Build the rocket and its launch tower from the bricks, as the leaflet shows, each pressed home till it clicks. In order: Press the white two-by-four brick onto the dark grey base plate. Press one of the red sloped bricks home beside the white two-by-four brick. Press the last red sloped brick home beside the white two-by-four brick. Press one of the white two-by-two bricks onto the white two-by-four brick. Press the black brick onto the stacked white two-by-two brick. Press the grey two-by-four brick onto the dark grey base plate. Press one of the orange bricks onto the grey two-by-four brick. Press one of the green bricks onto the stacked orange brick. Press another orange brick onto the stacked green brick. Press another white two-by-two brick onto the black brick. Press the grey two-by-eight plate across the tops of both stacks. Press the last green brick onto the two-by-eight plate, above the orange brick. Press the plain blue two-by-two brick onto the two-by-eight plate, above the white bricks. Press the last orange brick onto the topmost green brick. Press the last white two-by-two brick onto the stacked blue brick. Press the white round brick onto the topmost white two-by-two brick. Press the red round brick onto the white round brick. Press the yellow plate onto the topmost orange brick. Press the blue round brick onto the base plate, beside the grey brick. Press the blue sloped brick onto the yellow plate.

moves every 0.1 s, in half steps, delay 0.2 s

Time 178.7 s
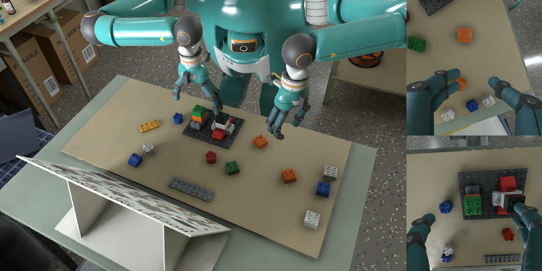C548 R475669432500600498589499454124t500429646i512570647m488570647e408622464 L535664397500600500584500554044t500531646i512470647m488470647e608599411

R491498457500478500500t500509500i500496500m500490500 L489510507
R495502460500470500500t500508500i500492500m500490500 L489510507
R497504462500466500500t500507500i500490500m500490500 L489510507
R499504462500466500500t500506500i500489500m500490500 L489512509
R499504460498466502500t500506500i500489500m500490500 L489512509
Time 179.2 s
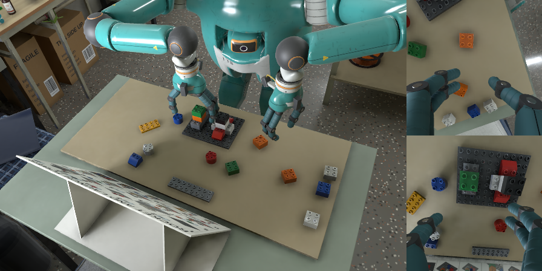C548 R473669420500600499596499472099t500442646i512559647m488557647e411622462 L532667399500600500584500554044t500531646i512470647m488470647e606600409

R499506460498466502500t500506500i500493500m500494500 L489510509
R499506460500466500500t500507500i500490495m500491495 L489510509
R499504460500466500500t500507499m500493494 L489510507
R499504460498466500500t500508496i500493493m500491491 L489512507
R499506460498466500500t500508493i500492489m500492489 L489512507
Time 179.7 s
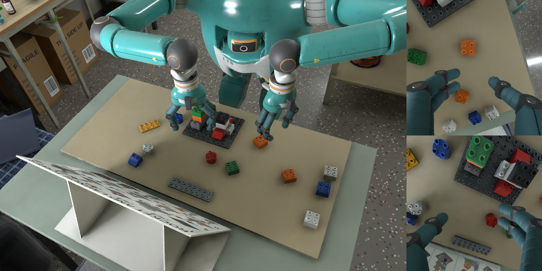C548 R472670409500600500600500505075t500451646i512543645m488543645e416623457 L529670402500600500584500554044t500531646i512470647m488470647e603601408

R499506462500466500500t500508491i500490489 L489510507
R499506462500466500500t500512487i500496493m500497493 L487510510
R497506462500466500500i500497496m500496496e523494487 L487510512
R497506462500466500500t500506498i500501500m500499500 L489510509
R499506462498466500500t500502505i500495498m500494499 L489512507
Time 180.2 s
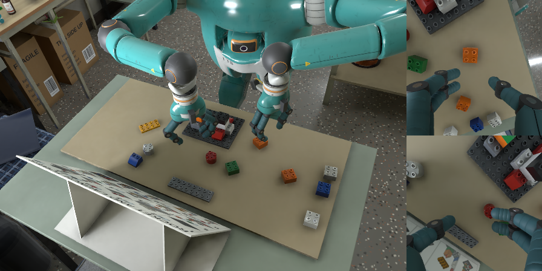C548 R472672398500600500593500537049t500466634i512531632m488533632e422624454 L526673404500600500584500554044t500531646i512470647m488470647e600602406

R501506460498466500500t500495503i500498499m500499499 L489514507
R501506458498466500500t500499496m500499499 L491514507
R499506460500466502500t500501495 L493512505
R499508462500466502500t500502498i500498499m500498499 L493514505
R500510464498466500500t500506499i500494498m500493498 L493516505
